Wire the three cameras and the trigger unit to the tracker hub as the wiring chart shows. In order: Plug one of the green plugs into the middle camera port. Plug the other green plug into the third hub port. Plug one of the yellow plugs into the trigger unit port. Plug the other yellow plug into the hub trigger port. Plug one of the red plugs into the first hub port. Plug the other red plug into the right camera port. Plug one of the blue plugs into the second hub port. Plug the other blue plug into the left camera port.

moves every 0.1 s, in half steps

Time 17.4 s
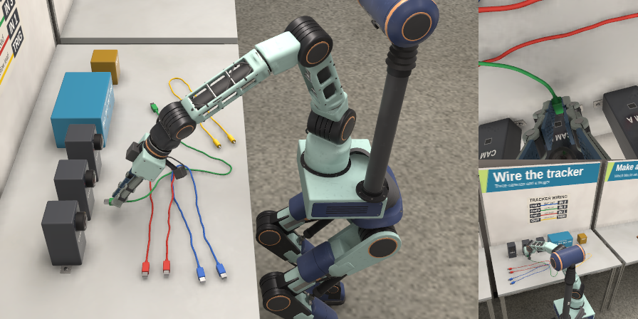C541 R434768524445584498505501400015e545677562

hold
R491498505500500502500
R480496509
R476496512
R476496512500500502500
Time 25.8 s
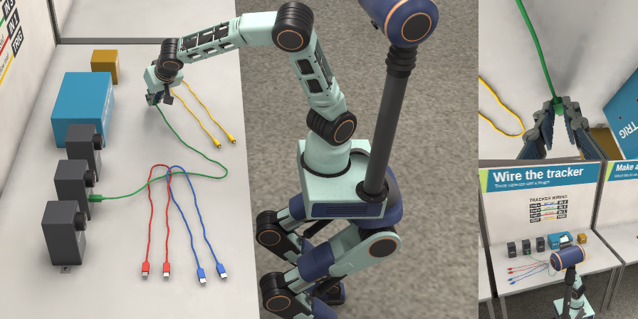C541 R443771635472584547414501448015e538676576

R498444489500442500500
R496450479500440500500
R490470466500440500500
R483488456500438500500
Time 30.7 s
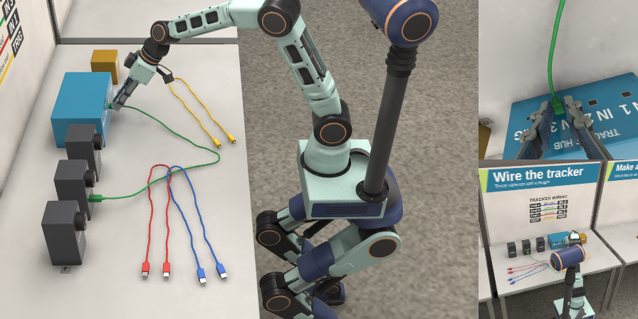C541 R417769627445583497505500400026e531678597

hold
hold
hold
R516486501
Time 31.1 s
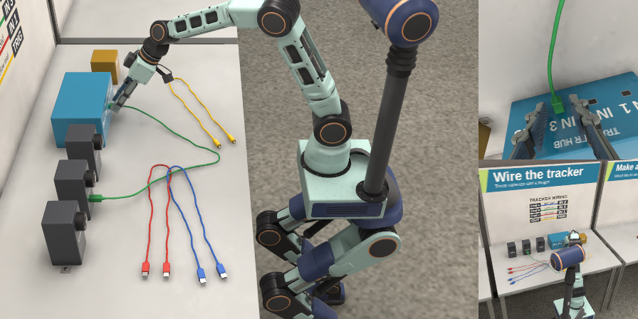C541 R416768627445583497505500400036e530678597

R535472500500494500500
R554462493500472500500
R565464489500448498500
R574468485500438500500
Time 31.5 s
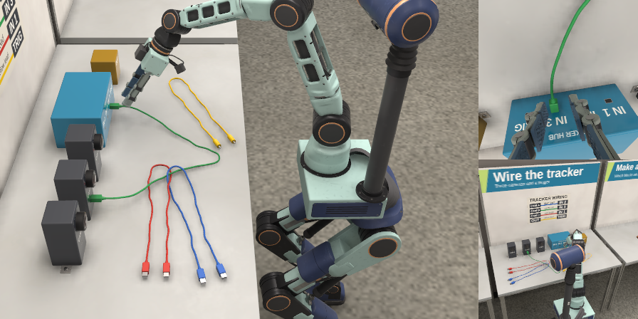C541 R427761625446583487525501403036e539674600

R579476479500434500500
R582484474498432498500e514496513
R580490474498432498500
R580496472500432498500
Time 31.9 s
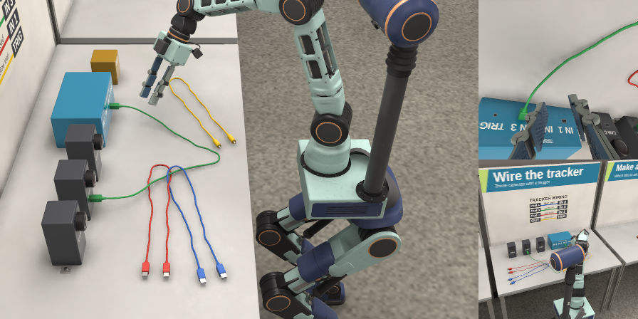C541 R444757620459583463568501427036e545672603

R580502472500432498500
R579506469500432498500
R579508469498432498500
R581510470501432496500
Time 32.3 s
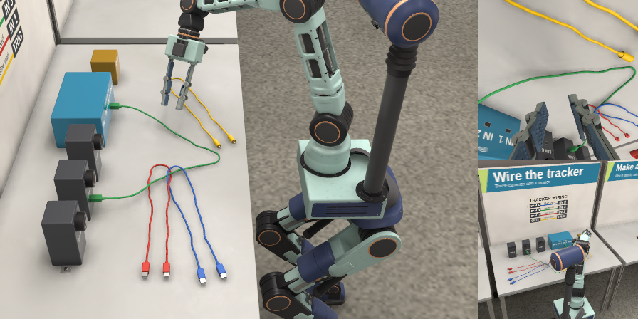C541 R462758614481584448595501468036e545672605

R580512472501432496500
R579514469500434498500
R576516471500434498500
R570518472500440498500
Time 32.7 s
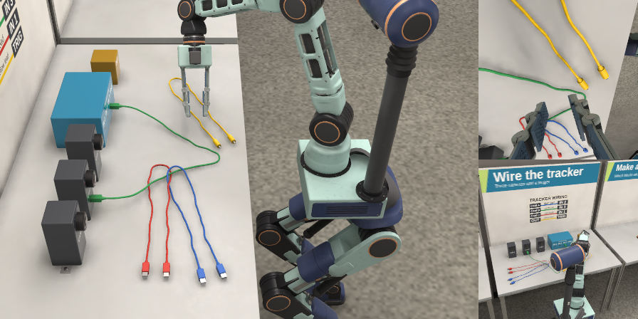C541 R479761607509584447598501518036e545672604

R559520476500448498500
R544518481500460498500
R527514486500474498500
R516512491500486500500
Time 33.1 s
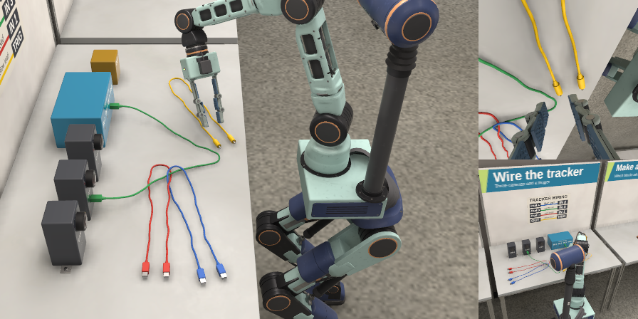C541 R489764603525584452589500546036e545672603

R511510494
R507508497
R502506498500500498500
hold
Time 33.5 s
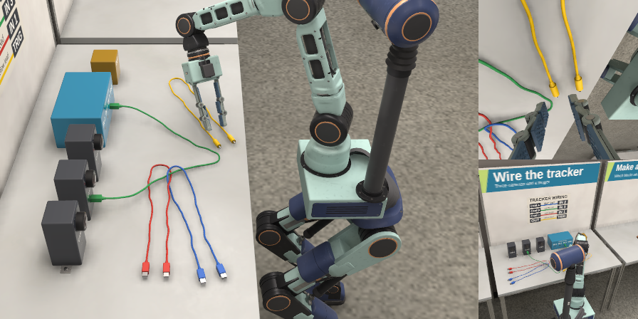C541 R490766602526584452588500548036e545672603

hold
hold
R502516490
R503530484
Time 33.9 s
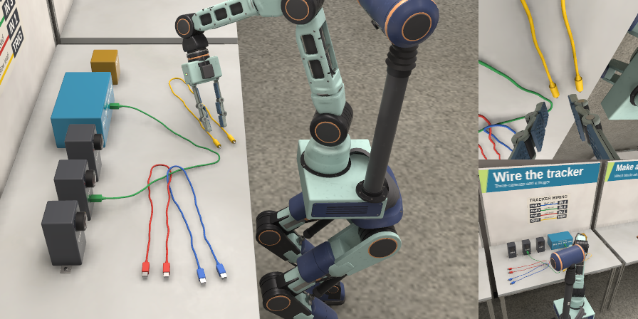C541 R490768601526584452588500548036e545672603

R503540484
R502542488
R501532494
R500518498
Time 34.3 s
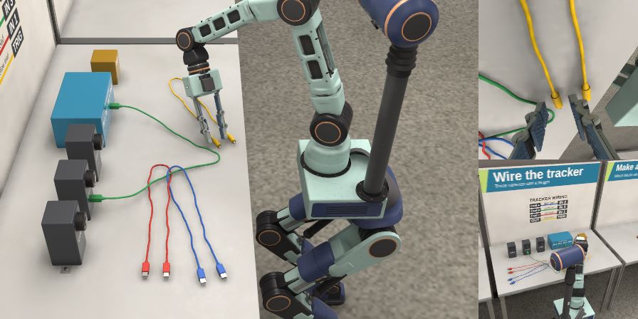C541 R491776599527584452588500548036e542673603

R500512500
R500506500
R500502500
hold
hold
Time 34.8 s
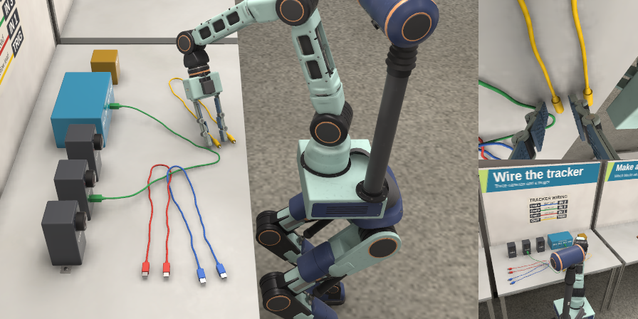C541 R491778599526584452588500548036e542673603

R500500500500500500464
hold
hold
hold
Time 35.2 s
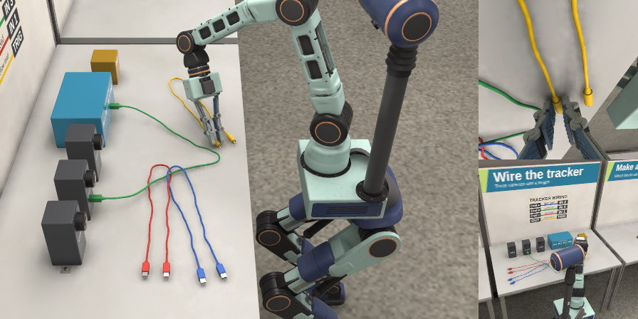C541 R491778599526584452588500548013e542673603

hold
hold
hold
hold
R498480502
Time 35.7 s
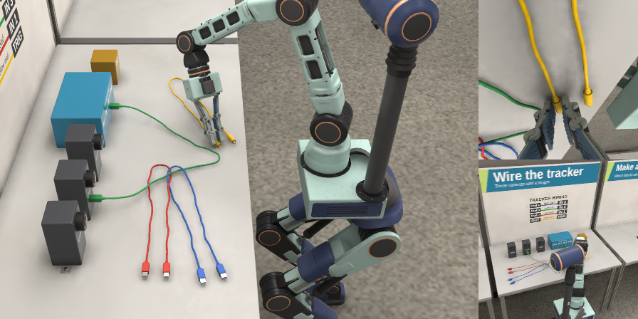C541 R491777599526584452588500548013e542673603

R495456505500504500500
R489434516500520500500
R478420531498538500500
R465418549498550500500
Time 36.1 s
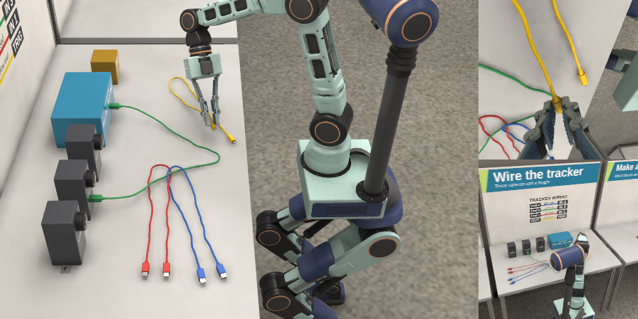C541 R487762604516584448595500530013e548671603

R456430563498552500500
R448444574500554500500
R446458578500554500500
R441468583500554500500
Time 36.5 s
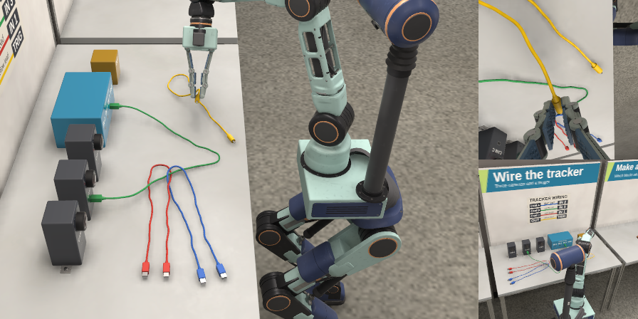C541 R476750620495584446599500490013e548671606

R440476587500554500500
R440482587500554500500
R438490588500554502500
R438500588502552502500
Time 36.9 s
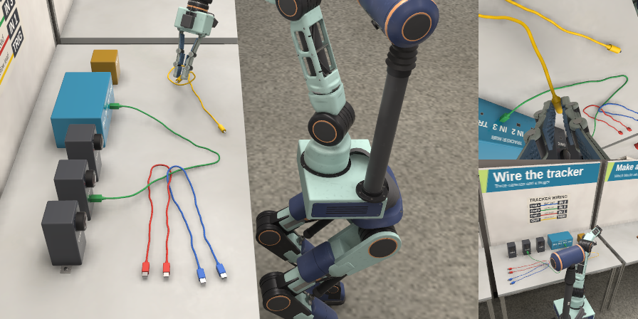C541 R463747639475584452588499452013e543674611

R439508591502554502500
R440518589502556500500
R440524587502554500500e469516513
R438532584502554502500e466518510
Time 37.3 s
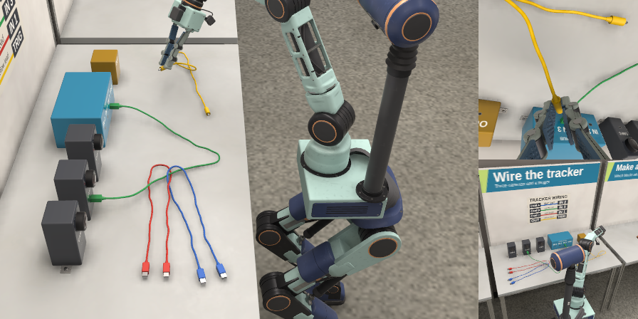C541 R451750656460584464565499424013e537678616

R439538583502554502500
R436542576502554500500
R433544567502554500500
R435544556502548502500
